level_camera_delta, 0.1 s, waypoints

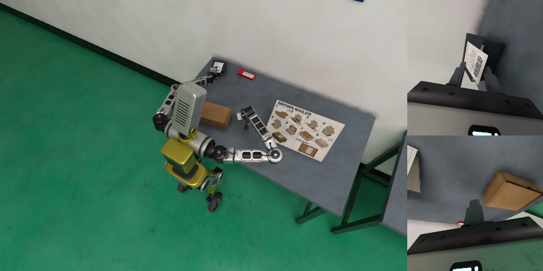R 145 1275 833, -9 91 41, -98 0 -20, 0. L -22 1369 1387, 26 42 87, -12 91 -41, 42. Base. Camera 1459, -8 87 49, 100 9 0

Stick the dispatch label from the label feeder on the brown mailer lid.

R500500500500500500501 L500501502499500500500 B500500500
